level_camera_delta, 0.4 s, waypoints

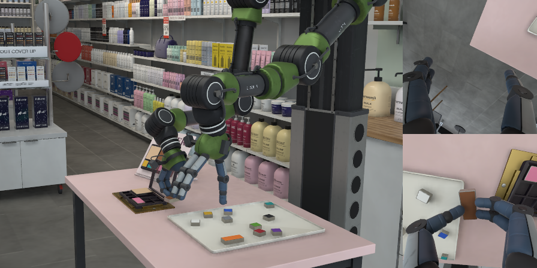R -79 519 1647, 0 100 -1, -66 1 75, 17, tips 0 -17 129, 12 17 131, -12 17 131. L 5 374 1201, -21 95 -21, 68 30 67, 126, tips 0 75 145, 12 -74 147, -12 -74 147. Base. Camera 1439, 0 19 98, 100 -1 0

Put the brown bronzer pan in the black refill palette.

R420501607501521500485t500505498i500496498m500497499 L500500500 B500500500
